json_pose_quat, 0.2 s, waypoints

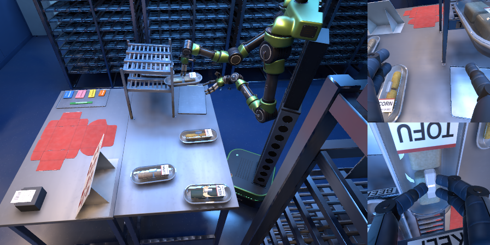R 691 44 363, 5 20 -98, -48 86 15, 9, tips 0 -9 144, 12 17 146, -12 17 146. L 480 92 321, 76 50 -41, 46 -86 -20, 116, tips 0 67 146, 12 -66 147, -12 -66 147. Base. Camera 58 1410 1289, 30 -66 -69, -91 -42 0
{"right": {"position": [0.691, 0.044, 0.363], "rotation": [0.047, -0.247, 0.964, 0.090], "gripper": 0.009, "thumb": [0.000, -0.009, 0.144], "index": [0.012, 0.017, 0.146], "middle": [-0.012, 0.017, 0.146]}, "left": {"position": [0.480, 0.092, 0.321], "rotation": [0.211, -0.825, -0.153, -0.501], "gripper": 0.116, "thumb": [0.000, 0.067, 0.146], "index": [0.012, -0.066, 0.147], "middle": [-0.012, -0.066, 0.147]}, "base": [0.000, 0.000, 0.000]}

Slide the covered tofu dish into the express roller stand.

{"right": {"position": [0.718, 0.060, 0.361], "rotation": [0.046, -0.247, 0.964, 0.089], "gripper": 0.000, "thumb": [0.000, 0.017, 0.129], "index": [0.012, -0.009, 0.134], "middle": [-0.012, -0.009, 0.134]}, "left": {"position": [0.518, 0.035, 0.319], "rotation": [0.198, -0.808, -0.180, -0.525], "index": [0.012, -0.066, 0.146]}}
